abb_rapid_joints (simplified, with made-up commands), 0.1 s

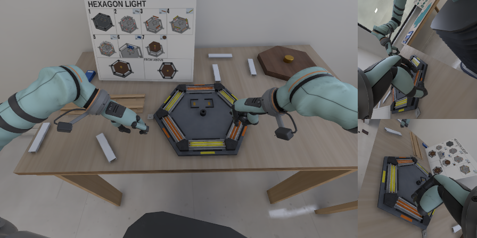R joints 64 58 -52 120 93 -72 30, 446 -82 89, 0 0 -100, 46 89 0, 0, tips 18 37 67, 15 40 105, 5 37 62. L joints 24 67 -11 130 125 -83 -18, 355 196 97, 7 -13 -99, -1 99 -13, 16, tips 14 -19 91, 14 -59 91, 6 -37 62. Torso joints 230. Base. Head 12 46. Camera 144 17 494, 57 14 -81, 21 -98 -3
T_ROB_R: MoveAbsJ [63.9,57.6,-52.3,119.7,93.3,-72.0,29.7], v10, fine, tool0;
T_ROB_R: g_MoveTo 0.0;
T_ROB_R: Set_thumb [17.5,36.7,67.5];
T_ROB_R: Set_index [14.8,40.3,104.7];
T_ROB_R: Set_middle [5.0,36.7,62.5];
T_ROB_L: MoveAbsJ [23.6,67.1,-11.1,129.7,124.9,-82.8,-17.9], v10, fine, tool0;
T_ROB_L: g_MoveTo 16.4;
T_ROB_L: Set_thumb [13.5,-18.8,90.5];
T_ROB_L: Set_index [14.0,-59.2,91.4];
T_ROB_L: Set_middle [5.7,-36.6,62.0];
Set_torso [229.7];
Set_base [0.0,0.0,0.0];
Set_head [12.0,45.9];

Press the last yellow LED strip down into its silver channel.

T_ROB_R: MoveAbsJ [64.7,55.5,-53.5,120.1,92.5,-72.5,30.4], v100, fine, tool0;
T_ROB_R: Set_thumb [18.2,37.5,68.0];
T_ROB_R: Set_index [14.8,40.3,104.8];
T_ROB_R: Set_middle [4.8,36.1,63.0];
T_ROB_L: MoveAbsJ [16.8,70.3,-5.5,131.9,122.0,-78.7,-14.7], v300, fine, tool0;
T_ROB_L: Set_thumb [13.6,-18.4,90.4];
T_ROB_L: Set_index [13.7,-59.2,91.3];
T_ROB_L: Set_middle [5.7,-36.6,61.3];
Set_base [0.1,-0.2,0.0];
